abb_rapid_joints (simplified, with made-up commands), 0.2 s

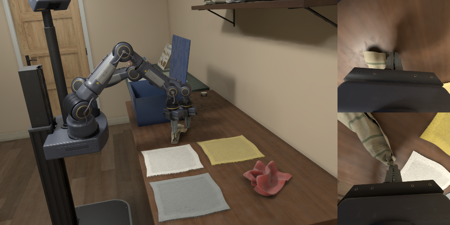R joints -26 55 -35 87 11 45 -36, 535 -166 79, 1 0 -100, 54 -84 0, 2. L joints -20 85 -13 33 -7 68 80, 651 2 22, 0 0 -100, 86 -51 0, 2. Torso joints 546. Base. Camera 247 -1635 711, 17 93 -33, 98 -20 -8
T_ROB_R: MoveAbsJ [-26.5,54.8,-34.8,87.1,11.2,45.2,-36.3], v10, fine, tool0;
T_ROB_R: g_MoveTo 1.7;
T_ROB_L: MoveAbsJ [-19.8,85.2,-12.9,33.0,-6.8,68.2,80.0], v10, fine, tool0;
T_ROB_L: g_MoveTo 1.7;
Set_torso [545.7];
Set_base [0.0,0.0,0.0];

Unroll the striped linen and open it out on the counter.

T_ROB_R: MoveAbsJ [-26.3,54.7,-34.4,86.3,10.0,46.2,-38.3], v20, fine, tool0;
T_ROB_L: MoveAbsJ [-20.0,84.1,-13.1,33.5,-6.7,69.0,80.8], v60, fine, tool0;
